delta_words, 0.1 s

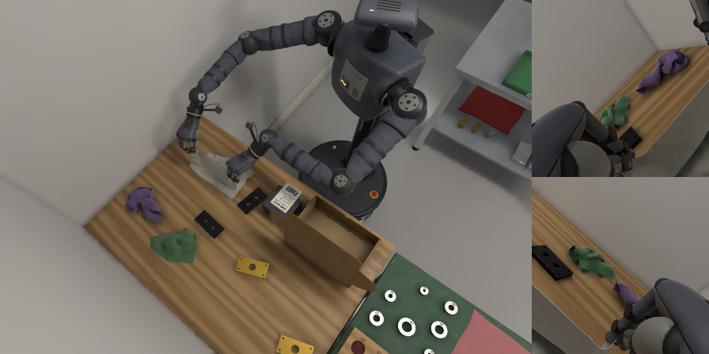R -363 1257 755, -7 94 -34, -36 -34 -87, 0, tips 11 53 122, 21 49 125, 1 51 126, -12 47 122, -27 49 110. L -193 1258 638, -30 94 -18, 80 35 49, 0, tips 16 -49 124, 22 -55 127, 5 -43 123, -13 -47 122, -27 -49 109. Base. Camera 1386, -4 89 44, 100 5 0

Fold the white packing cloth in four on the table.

R right 8 down 11 away 12 tipnear 3 tipleft 2t507523488i498483492m504490495r500500500l500500500 L right 8 down 12 away 11 tipnear 3 tipleft 2t502474487i497523490m500504498r500500500l500500500 B500500500
